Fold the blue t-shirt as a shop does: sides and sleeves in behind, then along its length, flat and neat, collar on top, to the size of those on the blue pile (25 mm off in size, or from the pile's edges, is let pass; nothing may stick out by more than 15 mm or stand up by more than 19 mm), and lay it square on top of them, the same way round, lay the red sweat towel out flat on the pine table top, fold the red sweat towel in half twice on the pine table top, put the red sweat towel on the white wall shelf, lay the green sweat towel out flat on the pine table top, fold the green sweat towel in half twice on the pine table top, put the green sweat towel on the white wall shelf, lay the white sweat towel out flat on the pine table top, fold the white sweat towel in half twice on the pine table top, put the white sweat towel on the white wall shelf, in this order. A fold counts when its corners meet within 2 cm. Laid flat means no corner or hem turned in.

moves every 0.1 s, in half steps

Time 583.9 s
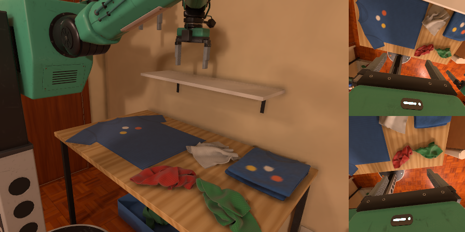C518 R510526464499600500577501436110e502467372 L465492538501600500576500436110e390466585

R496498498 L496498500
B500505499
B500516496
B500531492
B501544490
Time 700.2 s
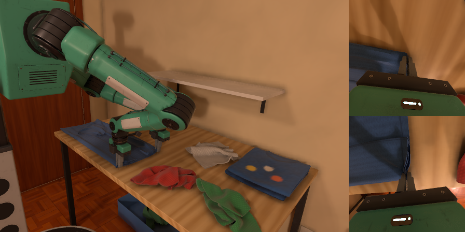C518 R434646490492599508572511431004e498556425 L478645534493599507572511431004e395563545

R485474509e505492518 L485472513
R478464515 L479464517
R477462518499500497500 L479462519496500498500
R477464518497500497500 L479462519e477490542
R474466519495500496500 L476464520497498497500
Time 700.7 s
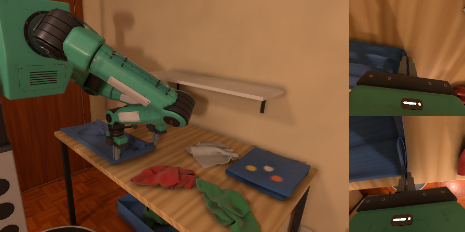C518 R430638494494600506572509431004e499555431 L474637538494600506572509431004e389563556

R473468521 L473466521497498497500
R470468524497500497500 L470470524495500496500
R471472522495500496500 L473472523
R476478520 L476478520496500498500
R483484514499500497500e495498531 L481484514
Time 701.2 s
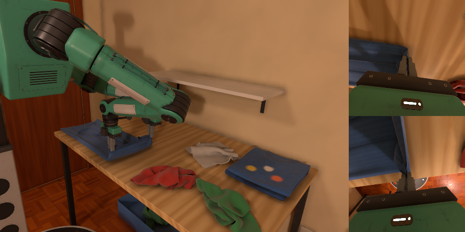C518 R423630500497600503572504431004e496556441 L468629544497600503572504431004e380562567

R491492507 L489492506
R495496502
hold
hold
R498500499
hold
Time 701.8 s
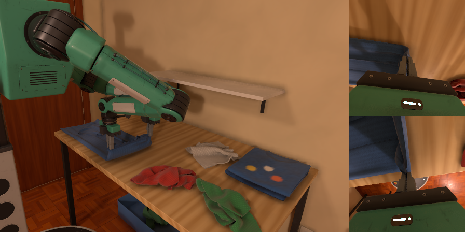C518 R422629501497600503572504431004e496556444 L467628545497600502572504431004e379562568

R498500499 L497498501
R498502499 L497498503
hold
hold
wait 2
R488484508498500499500 L489486506499500497500
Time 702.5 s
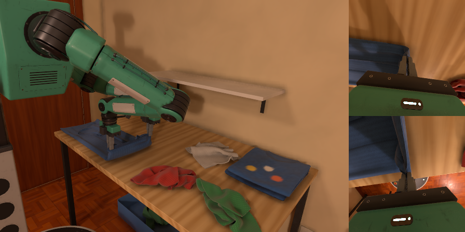C518 R422630501497600503572504431004e496556444 L466628546497600502572504431004e378562568

R477470518 L478472516
R465456530497500497500 L465456530499500497500
R457446538 L455444537496500498500
R454440541497500497500e477488573 L452440540496500498500e454478550
R452440540497500497500 L454440541496500498500
